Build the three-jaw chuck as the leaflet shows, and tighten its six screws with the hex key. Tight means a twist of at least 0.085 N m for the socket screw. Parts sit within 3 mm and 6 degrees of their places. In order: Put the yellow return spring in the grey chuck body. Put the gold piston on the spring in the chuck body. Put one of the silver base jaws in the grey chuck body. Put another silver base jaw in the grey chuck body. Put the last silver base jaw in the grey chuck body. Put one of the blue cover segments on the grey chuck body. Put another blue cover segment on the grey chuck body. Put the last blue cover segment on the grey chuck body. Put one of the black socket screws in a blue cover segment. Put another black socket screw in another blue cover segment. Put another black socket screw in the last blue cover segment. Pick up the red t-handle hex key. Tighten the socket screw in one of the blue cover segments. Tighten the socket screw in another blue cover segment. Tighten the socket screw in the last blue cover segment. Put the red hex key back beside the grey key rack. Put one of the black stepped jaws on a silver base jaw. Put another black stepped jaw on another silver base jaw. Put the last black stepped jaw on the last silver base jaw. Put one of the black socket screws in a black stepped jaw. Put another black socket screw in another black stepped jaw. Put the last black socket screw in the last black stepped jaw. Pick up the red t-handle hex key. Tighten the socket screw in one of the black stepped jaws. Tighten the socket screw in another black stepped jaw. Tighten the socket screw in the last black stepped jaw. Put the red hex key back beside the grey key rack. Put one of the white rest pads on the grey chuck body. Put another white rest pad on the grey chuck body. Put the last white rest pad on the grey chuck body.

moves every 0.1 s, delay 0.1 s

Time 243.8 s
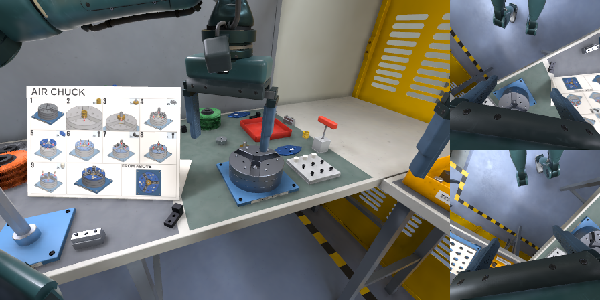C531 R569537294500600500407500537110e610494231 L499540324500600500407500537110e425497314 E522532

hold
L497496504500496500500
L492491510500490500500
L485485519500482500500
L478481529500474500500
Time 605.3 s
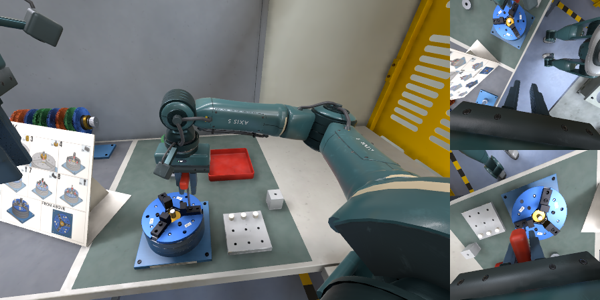C534 R475592340497600503402498479018e550548343 L436538297500600500537500407022e398491232 E463534

R500500499501439500500
R500500499501440500500
R500500499501444500500
R500501500501464500500
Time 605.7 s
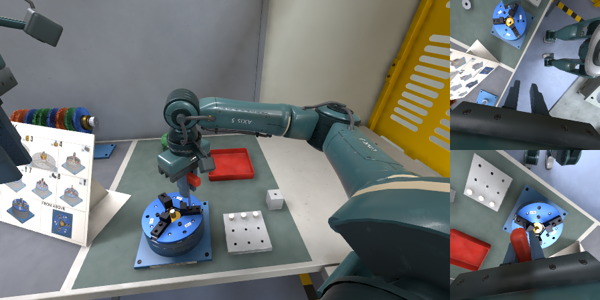C534 R475592340495600501452498412018e552548343 L436538297500600500537500407022e398491232 E463534

R500503500500485500500
R500504500
R499505500
hold
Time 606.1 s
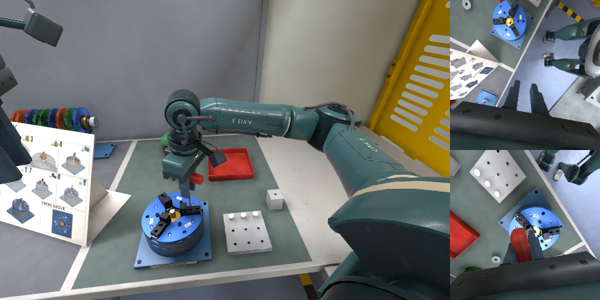C534 R475593340495600500464498407018e552548343 L436538297500600500537500407022e398491232 E463534

hold
R500502500500524501500e501498500
R500502500499548501500
R500502500499559500500
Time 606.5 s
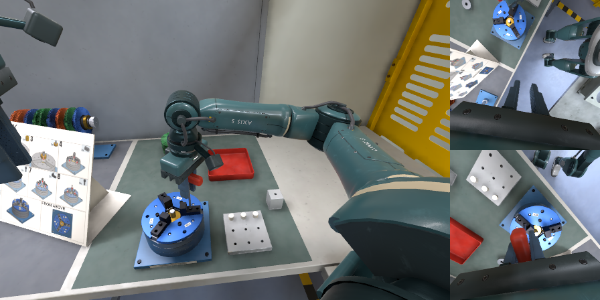C534 R475592340495600502436498423018e552548343 L436537297500600500537500407022e398491232 E463534

R499502500499560500500
R499502500499560500500
R500502500499560501500
R500502500499559501500
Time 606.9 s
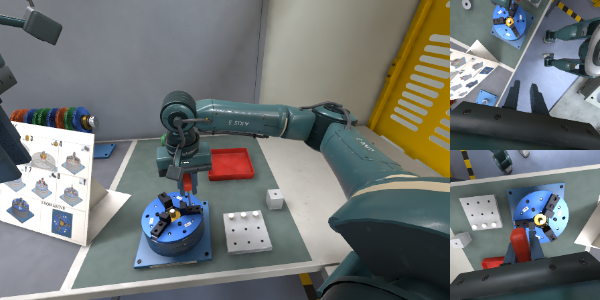C534 R475592340499600504401499488018e550548343 L436537297500600500537500407022e398491232 E463534

R500502500499560501500
R500502500499560500500
R500502500499560500500e497501500
R500502500499561500500
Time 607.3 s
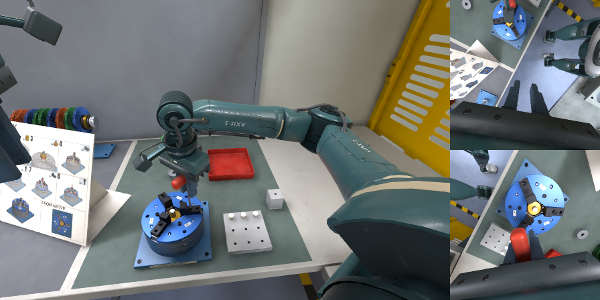C534 R475593340502600503425499567018e548549343 L436537297500600500537500407022e398491232 E463534

R500501500499560501500
R500501500499560500500
R499501500499560500500
R499501500500560500500
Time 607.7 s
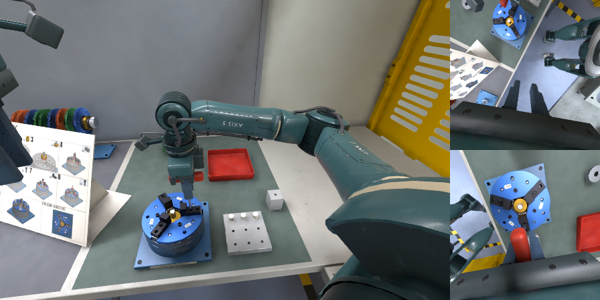C534 R475593340504600499513501599018e547551343 L436538297500600500537500407022e398491232 E463534

R500501500500559500500
R500501500499560500500e502501500
R499501500499560500500
R499501500500560500500
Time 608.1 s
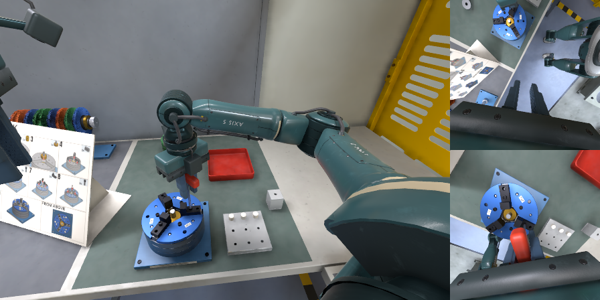C534 R475593339502600496578501563018e547551343 L436537297500600500537500407022e398491232 E463534

R499501500499559500500
R500501500499559500500
R499500500499555500500
R500499500500535500500
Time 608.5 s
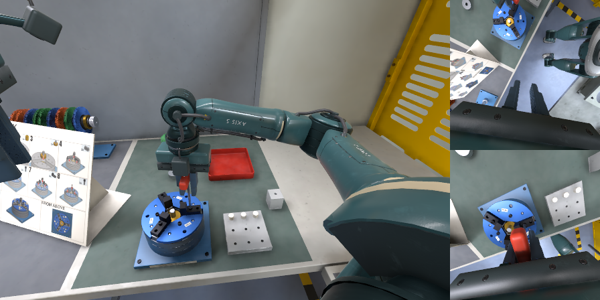C534 R475593339498600495597500474018e549553342 L436537297500600500537500407022e398491232 E463534

R500497500500514500500
R500495500
R500495500500496500500
R500497500500479500500
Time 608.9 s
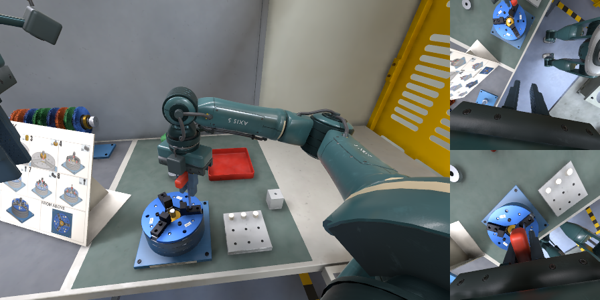C534 R475591339498600495593500463018e549552342 L436537297500600500537500407022e398491232 E463534

R500499500500461500500
R500500500501452500500
R500500500501449500500
R501500500501450500500
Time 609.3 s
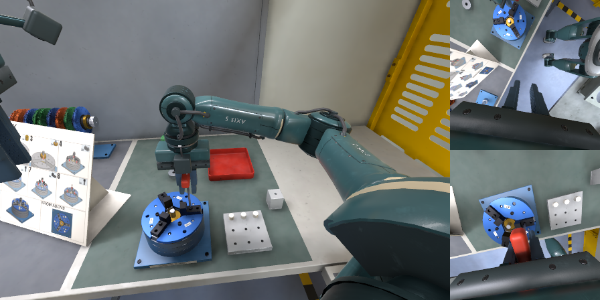C534 R475591339501600495596500527018e548552343 L436537297500600500537500407022e398491232 E463534

R501500500501454500500
R500501501501470500500e499495501
R500503500
R500504500
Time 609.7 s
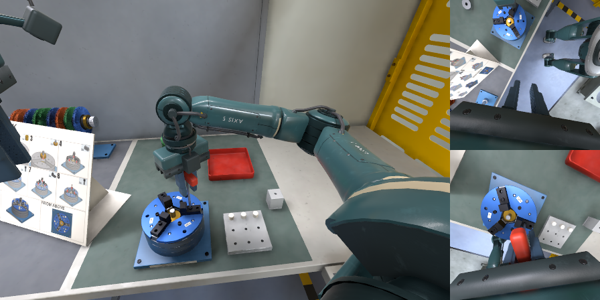C534 R475591339503600497575500566018e547550343 L436537297500600500537500407022e399491232 E463534

R500504500
hold
hold
hold
R500501500500516500500
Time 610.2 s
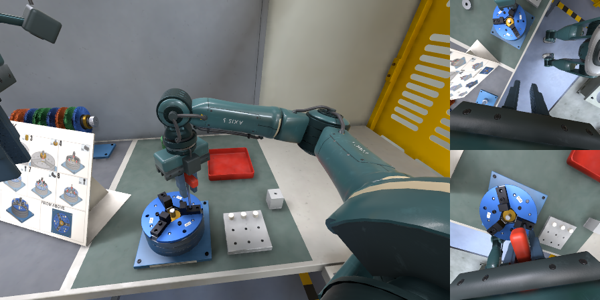C534 R475592339503600496576500565018e547551343 L436537297500600500537500407022e399491232 E463534

R500501500500532500500
R500501501500532500500
R500501501500524500500
R500501501500519500500
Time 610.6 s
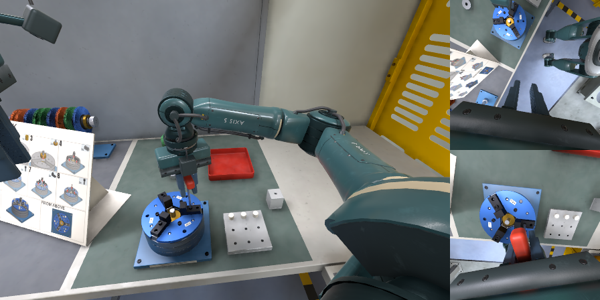C534 R475592339502600495594500534018e548551343 L436537297500600500537500407022e399491232 E463534

R500501501501517500500
R500501500501513499500
R500501501500509499500
R500501501500507500500
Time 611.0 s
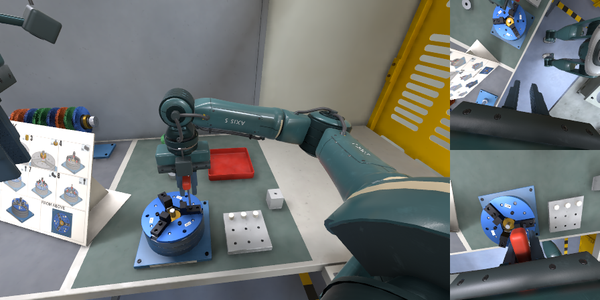C534 R475592339501600495599500514018e548551343 L436537297500600500537500407022e399491232 E463534

R500501501500506500500
R500501501501506500500
R500501501501506500500
R500501501500506500500
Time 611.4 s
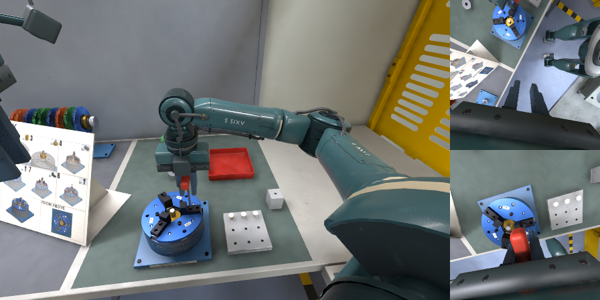C534 R475592339501600495600499505018e548552343 L436537297500600500537500407022e399491232 E463534

R500501501500506500500
R500501501500507500500
R500501500501507500500
R500501500501506500500
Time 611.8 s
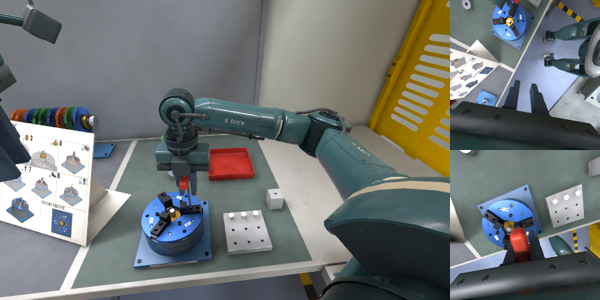C534 R475592339501600495600499496018e548552343 L436537297500600500537500407022e399491232 E463534

R500501501500506500500
R500501501500506500500
R500501501500507500500
R500501501500507500500
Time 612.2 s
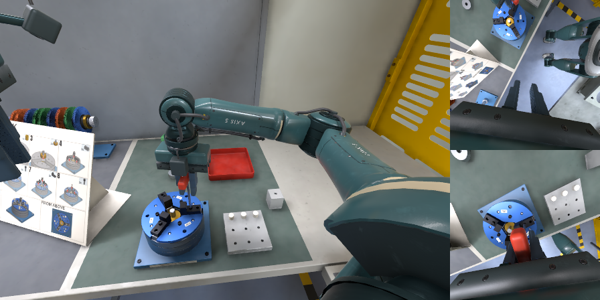C534 R475592339500600495599499488018e548552343 L436537297500600500537500407022e399491232 E463534

R500500500500500500500
hold
hold
hold
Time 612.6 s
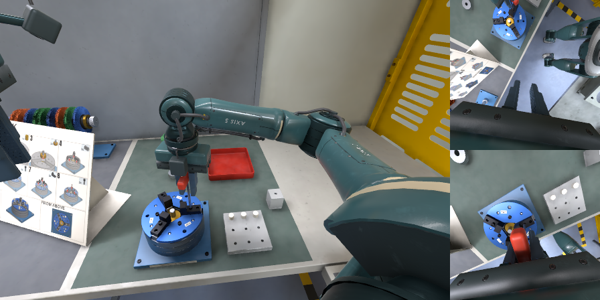C534 R475592339500600495599499485018e548552343 L436537297500600500537500407022e399491232 E463534

hold
R500500500500496500500
R500499500500492500500
R500493500
R500485500500497500500e500487502
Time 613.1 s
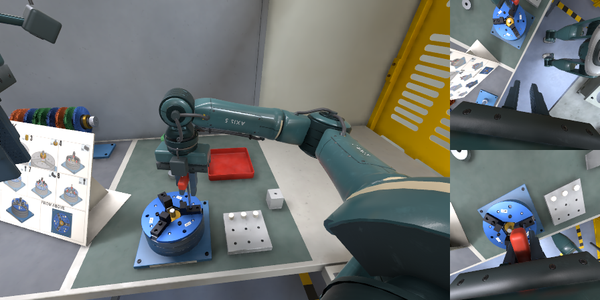C534 R475592339501600495600499492018e548551343 L436537297500600500537500407022e399491232 E463534

R499479499500492501500e499482502
R498478499500485501500e498483502
R497485498501476501500
R496493497501470501500e496492501
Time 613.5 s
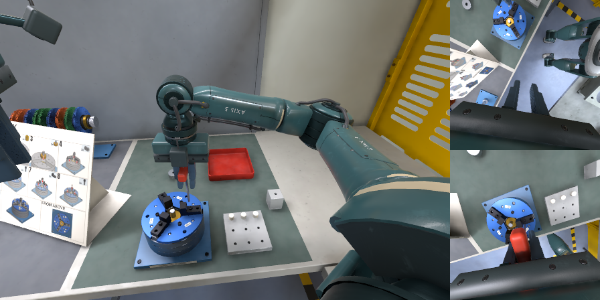C534 R474585339500600495600500503018e547546343 L436537297500600500537500407022e398491232 E463534

R495496496500465502500e498489501
R495498496500464502500 Le499499500
R495500497501462501500
R494500497501461502500
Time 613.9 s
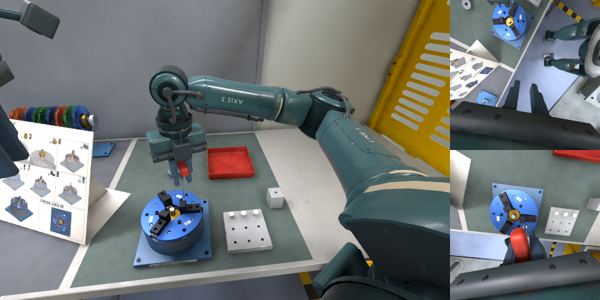C534 R472582338500600496583502555018e545541344 L436537297500600500537500407022e399491232 E463534

R495501496501461502500
R495499496501461502500
R495499496501460501500
R495499497501460501500
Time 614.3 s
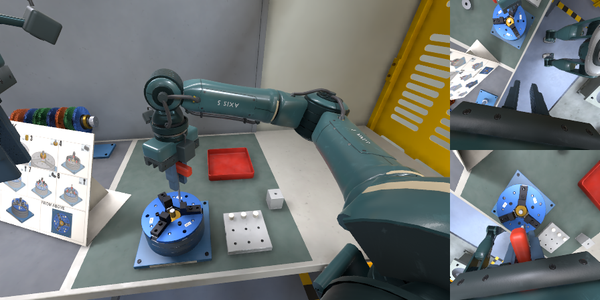C534 R470583336499600497540503592018e543542344 L436537297500600500537500407022e398491232 E463534

R495499497501460501500
R495499496501460501500
R495499496501461501500
R495499496501461501500
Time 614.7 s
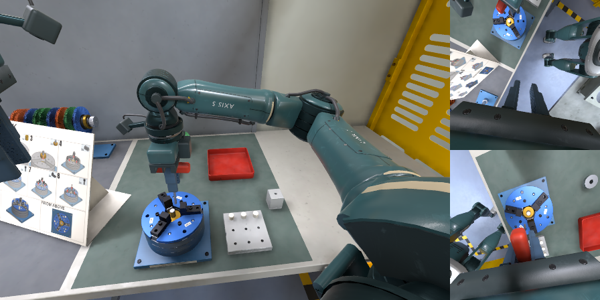C534 R468582335499600498490502599018e541543344 L436537297500600500537500407022e398491232 E463534

R495499496501461501500
R495499496501460501500
R495499497501460501500
R494499497501460500500
